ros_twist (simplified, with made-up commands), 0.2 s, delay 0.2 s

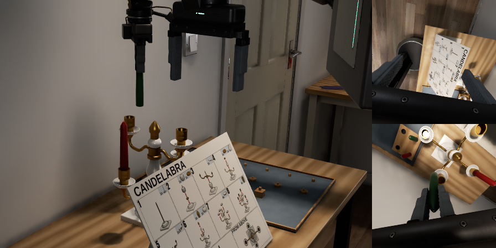R 607 -234 1208, -1 0 -100, -31 95 0, 17. L 419 295 1307, 0 0 -100, 87 -50 0, 110. Camera 399 1167 1507, 5 -95 -31, -100 -7 3

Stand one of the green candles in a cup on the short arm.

right_twist: {linear: {x: 0.006, y: 0.007, z: -0.001}, angular: {x: 0.00, y: 0.00, z: 0.00}}
right_gripper: {position: 0.009}
left_twist: {linear: {x: 0.000, y: 0.000, z: 0.000}, angular: {x: 0.00, y: 0.00, z: 0.00}}
left_gripper: {position: 0.110}
